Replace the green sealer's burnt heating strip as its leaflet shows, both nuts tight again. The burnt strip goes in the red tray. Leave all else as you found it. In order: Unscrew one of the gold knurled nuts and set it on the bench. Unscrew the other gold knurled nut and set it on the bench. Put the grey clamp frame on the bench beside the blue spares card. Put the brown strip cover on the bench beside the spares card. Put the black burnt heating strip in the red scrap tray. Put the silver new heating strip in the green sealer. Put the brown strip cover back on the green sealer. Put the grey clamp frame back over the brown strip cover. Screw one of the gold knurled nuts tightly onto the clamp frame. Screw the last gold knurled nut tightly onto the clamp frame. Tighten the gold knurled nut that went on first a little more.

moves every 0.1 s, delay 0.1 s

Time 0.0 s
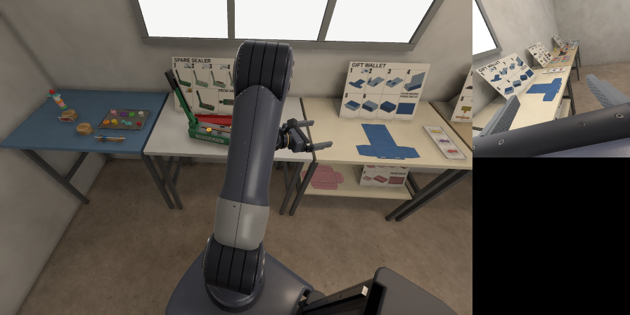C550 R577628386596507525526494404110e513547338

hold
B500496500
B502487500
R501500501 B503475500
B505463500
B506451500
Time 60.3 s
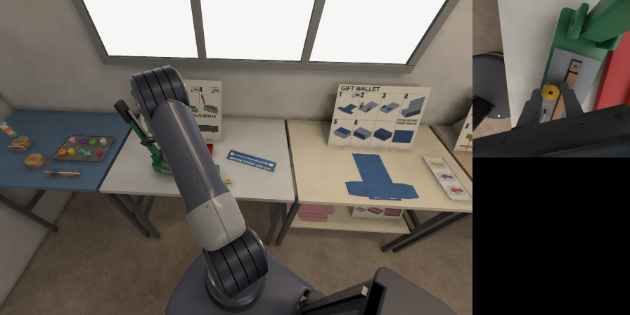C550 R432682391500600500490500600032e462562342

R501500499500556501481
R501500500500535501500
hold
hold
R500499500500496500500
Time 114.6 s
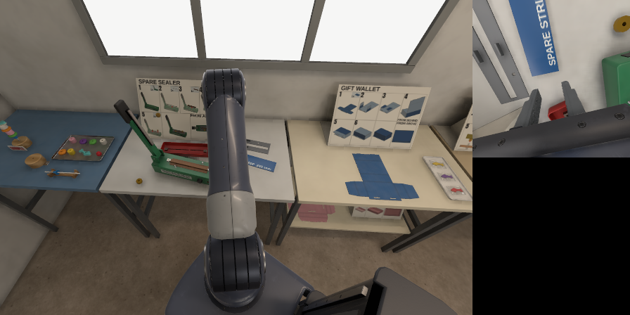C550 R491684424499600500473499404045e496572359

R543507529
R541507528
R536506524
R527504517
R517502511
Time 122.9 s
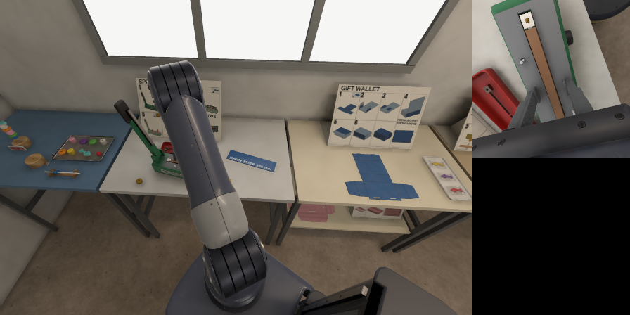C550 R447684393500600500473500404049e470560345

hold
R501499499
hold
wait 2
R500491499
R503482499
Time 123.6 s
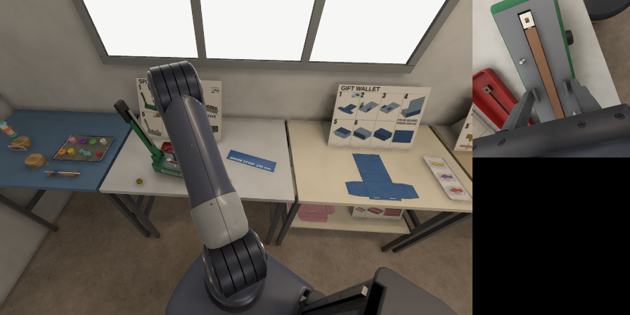C550 R447683393500600500473500404062e470560344

R514478496500494500500
R527480492500488500480
R539485488500483500500
R547491486500480500500
R551496485500478500500
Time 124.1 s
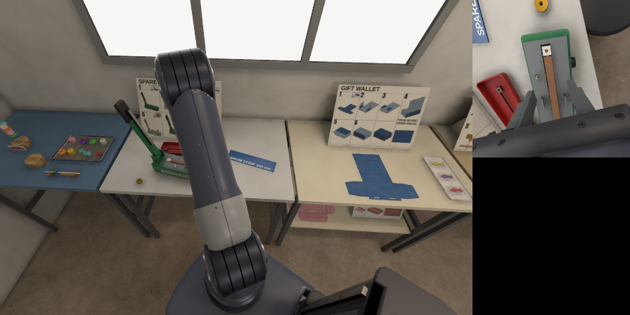C550 R462674389500600500497500400043e480550339

R551500485500478500500
R550508485500478500500
R547515486500479500500
R536524489500484499500
R523529493500489499500
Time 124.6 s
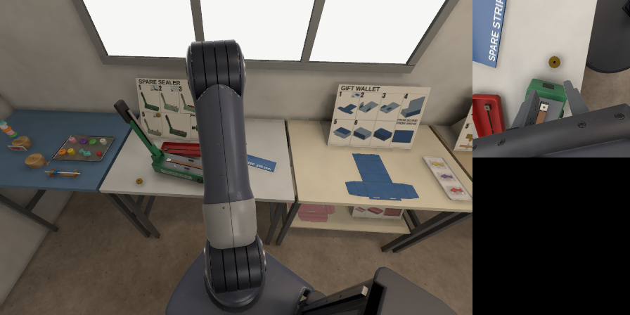C550 R487680382499600500533500406042e492549340

R512527496
R504518498
R501509499
R500503500500499500500
hold
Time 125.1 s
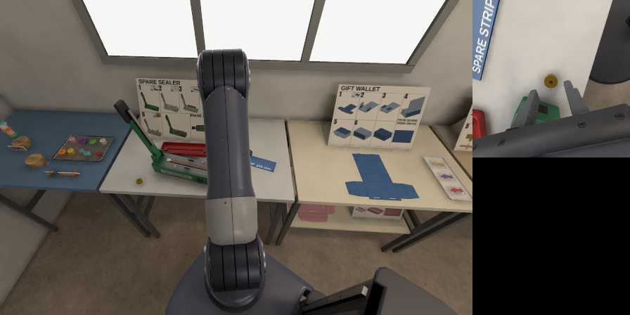C550 R490689381500600500538500408042e494554346

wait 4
R499500499
hold
hold
hold
R501506500500500500496
R501514500
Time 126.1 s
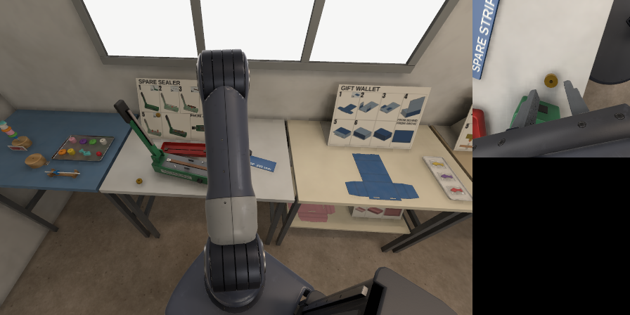C550 R490690381500600500539500408042e494555347

R501518500
R500518499
R500514500
R500510499
hold
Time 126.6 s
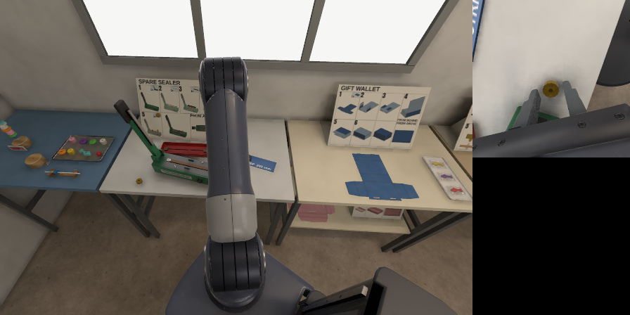C550 R490698381500600500539500408038e493561352

R500501499
hold
R500500500500500500475
hold
hold
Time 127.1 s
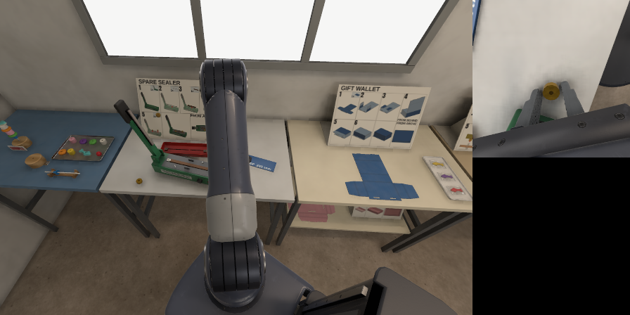C550 R490699381500600500539500408025e493561352

R500499499
hold
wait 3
R500493500
R500487500
R500485499
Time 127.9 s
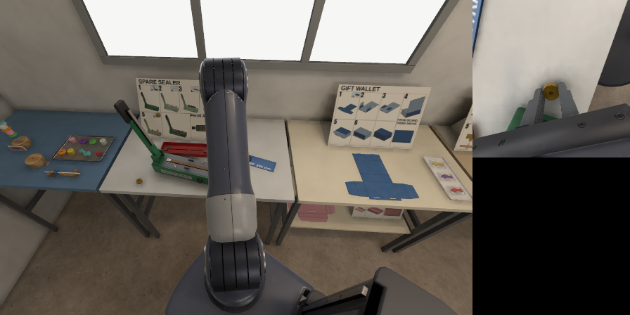C550 R490696381500600500539500408025e493559350

R500486499
R500491499
hold
hold
R500492500
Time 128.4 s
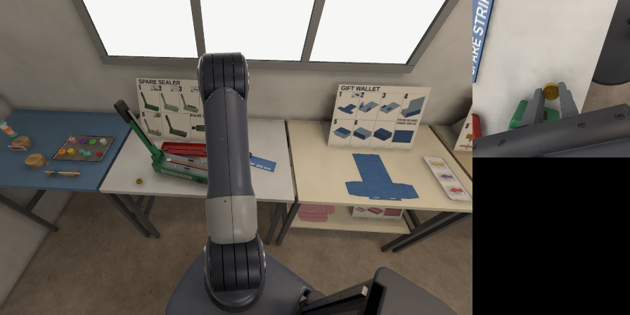C550 R490693381500600500539500408025e494556348

R500482501500499500500
R495470502500493500500
R488464506500485500500
R476469512500471500500
R466478517500458500500
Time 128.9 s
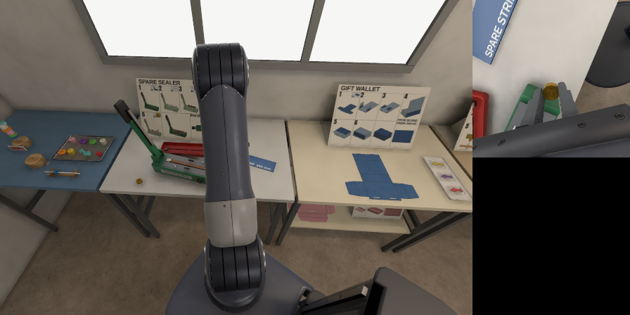C550 R484678384500600500560500420025e491548340

R461491519500452500500
R461499519500452500500
R465503518500456500500
R471505515500463501500
R479506511501474501500
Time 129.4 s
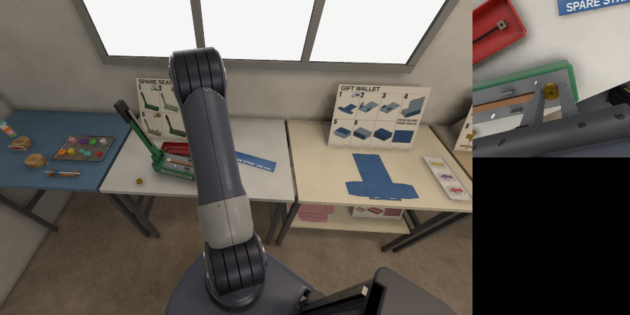C550 R465677393500600499600499490025e481553343

R487506506501483501500
R494503502500491500500
hold
R500499500
hold
R501500499
R501504499
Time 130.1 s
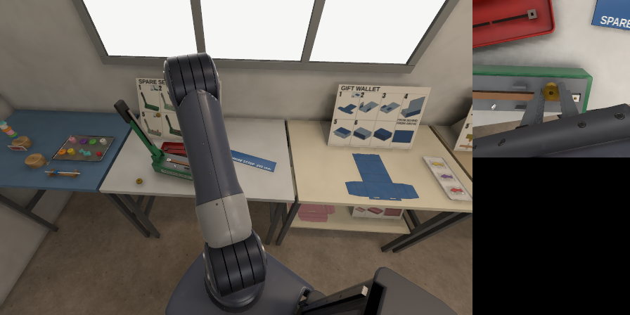C550 R461679395500600500600500507025e479556344

R501507500
R500507500
R500506499
hold
hold
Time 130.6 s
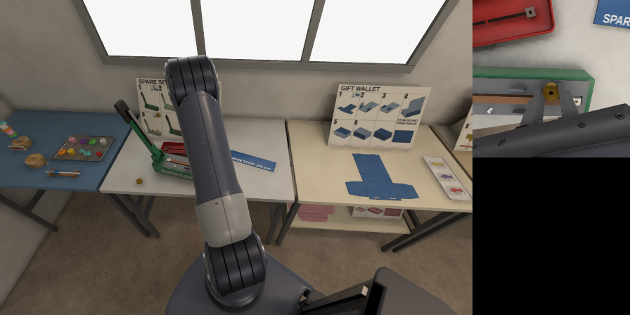C550 R461682395500600500600500507025e478558346

R500500500
hold
R500500500501504500500
R500500500501525500500
R500500500500547500500
R500500500500557500500
R500500500501560500500
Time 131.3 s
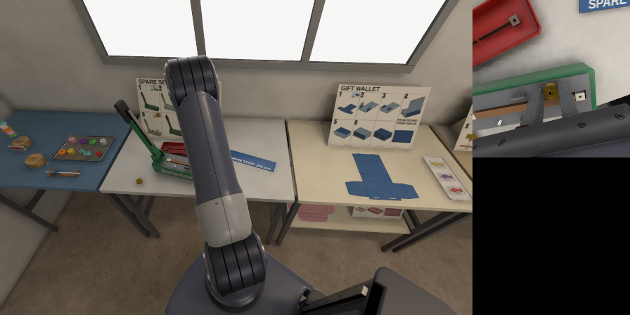C550 R461682395500600500592500461024e478558346

R500500500501559500500
R500500500500559500500
R500500500500559501500
R500500500501559501500
R500500500500559500500
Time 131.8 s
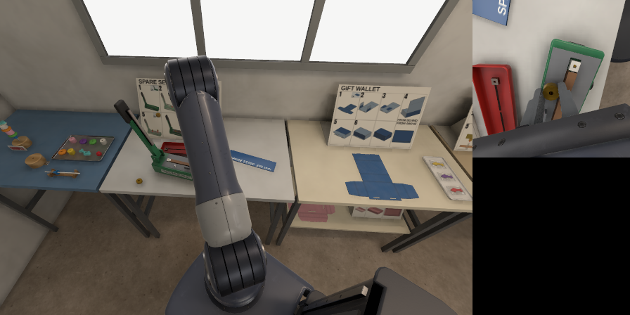C550 R461683395500600500506500400024e478558346

R500499500500560500500
R500499499500559500500
R500499499500559500500
R500499499501559500500
R500499499501559500500
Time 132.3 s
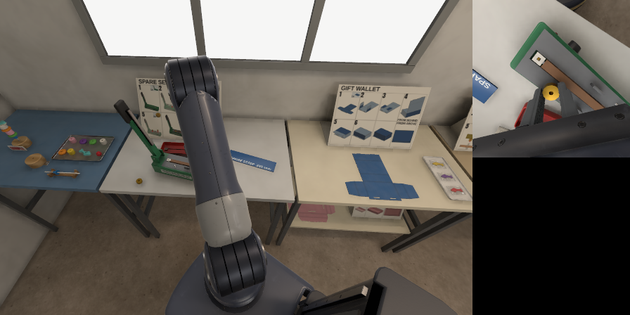C550 R461683395500600500419500442024e478558346

R500499499500558500500
R500499499500559500500
R500499499500558500500
R500499499500560500500
R500499499500560500500
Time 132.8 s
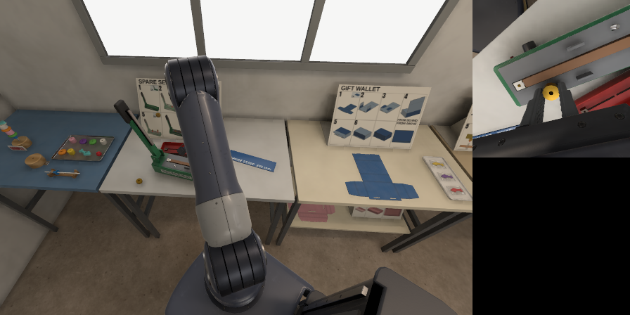C550 R462683395500600500418500557024e478558346

R500499499501559500500
R500499499501559500500
R500499499500559501500
R500499500500558501500
R500499500500559500500
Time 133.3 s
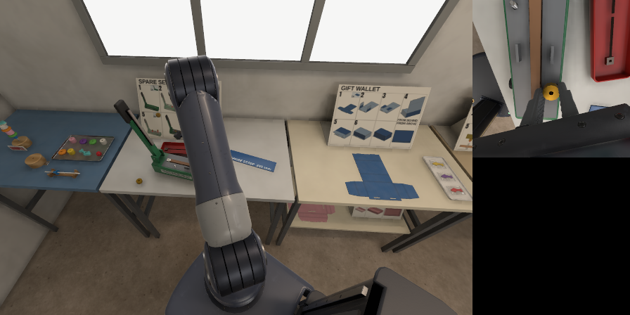C550 R462683395500600500503500600024e478558346

R500499500500560500500
R500499500501556500500
R500499500501534500500
R500499500500511500514
R500499500500502500508
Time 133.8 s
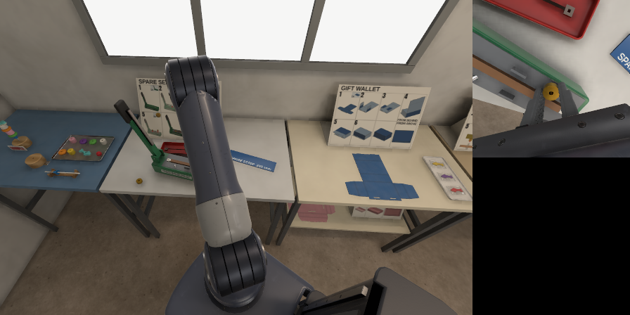C550 R462683395500600500584500554025e478558346

hold
hold
hold
hold
R500499499500475500500
R500499499500451500500
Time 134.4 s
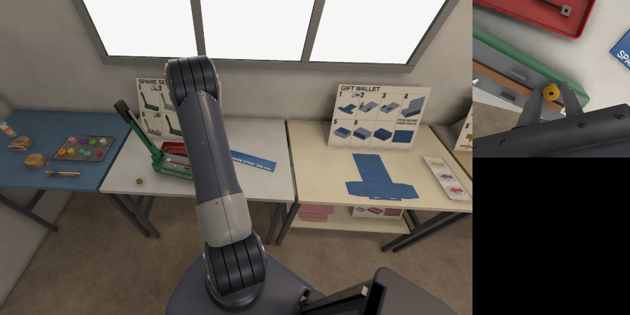C550 R461683395500600500575500566032e478558346

R500500499500442500500
R501500499500440500500
R501499500500441500500
R500499500500440500500
R500499499500440500500
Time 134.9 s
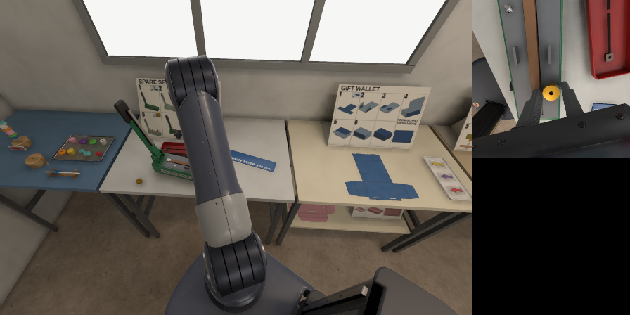C550 R461683395500600500475500597032e478558346

R500500499500442500500
R501500500500441500500
R501500500500441500500
R500499499500442500500
R500499499500441500500
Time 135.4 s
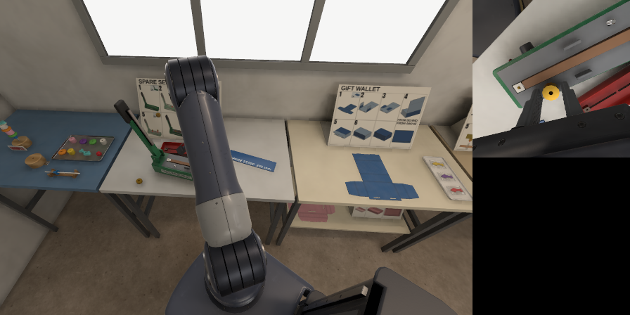C550 R462683395500600500405500532032e478558346

R500499499500440500500
R501499499500440500500
R501499499500440500500
R500500500500442499500
R500500500500441499500
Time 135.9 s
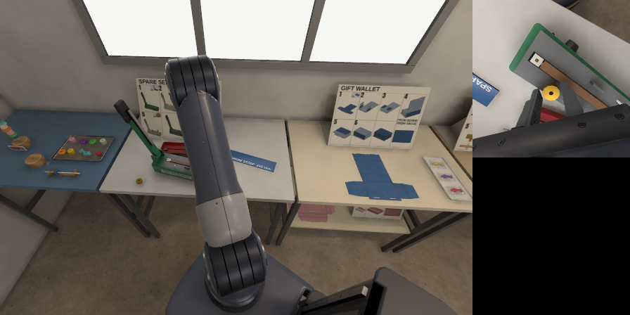C550 R462683395500600500437500423032e478558346

R500500499500440500500
R501499499500441500500
R501499500500441500500
R500499500500441500500
R500500499500441500500
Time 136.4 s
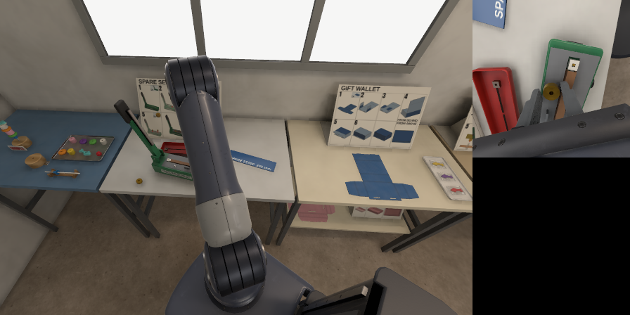C550 R462683395500600500542500409032e478558346

R500499499500440500500
R500499499500441500500
R500499500500441500500
R501500500500445500481
R501500500500465500500
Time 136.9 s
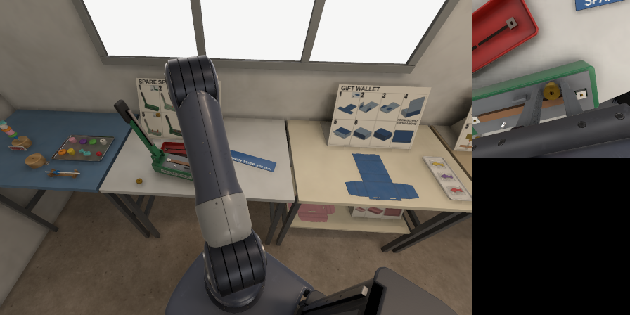C550 R461683395500600500600500495032e478558346

hold
R500499499
R500499499501504500500
R500499499500524500500
R500499499500547500500
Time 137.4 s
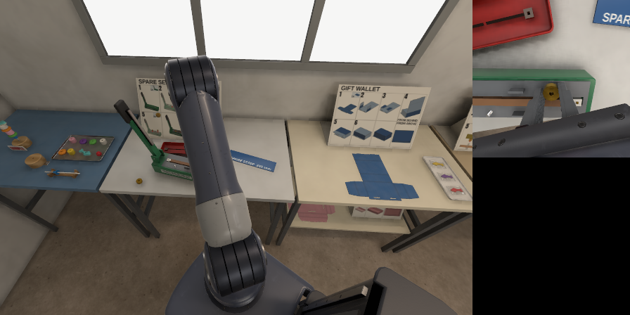C550 R462683395500600500600500491024e478558346

R500499499500557500500
R500499499500558500500
R500499499500559500500
R500499499500559500500
R500499499500560500500
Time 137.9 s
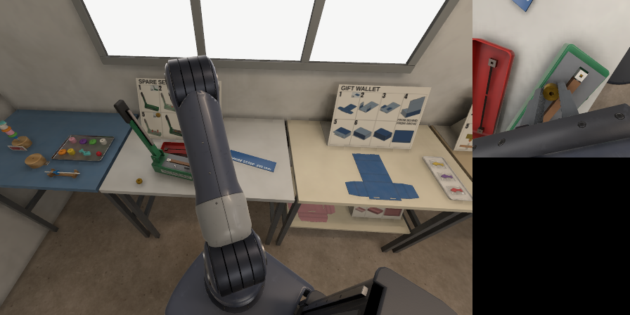C550 R462683395500600500548500412024e478558346

R500499499500559500500
R500499500500560500500
R500499500500559500500
R500499500501558500500
R500499500501560500500
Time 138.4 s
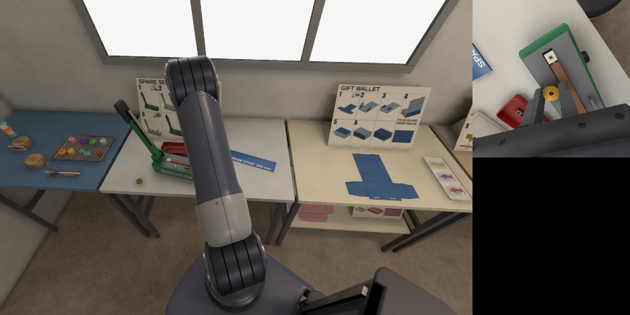C550 R462683395500600500443500418024e478558346

R500499500500560500500
R500499500500560500500
R500499500501560500500
R500499500501559500500
R500499500501559500500
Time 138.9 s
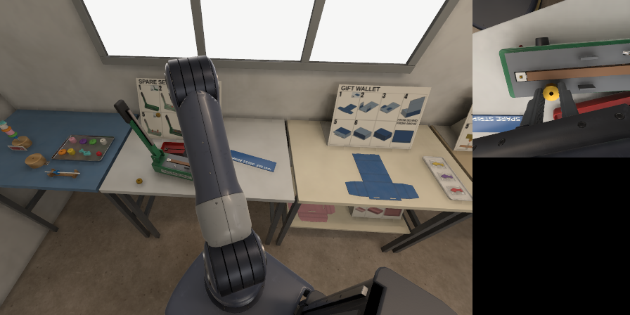C550 R462683395500600500403500526024e478558346

R500499500500560500500
R500498500500559500500
R500498500500559500500
R500498500500558500500
R500498500500559500500
